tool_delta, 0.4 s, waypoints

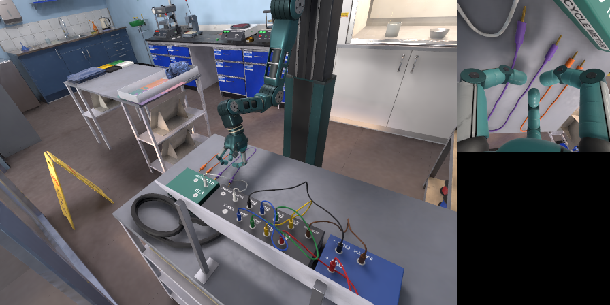R -74 633 754, -34 94 -1, -78 -27 57, 21, tips 0 -20 136, 16 9 135, -16 9 135. Base. Camera 1503, -7 60 79, 99 12 0

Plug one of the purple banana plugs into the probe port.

R527483512512529453502t500500500i501501501m499501501
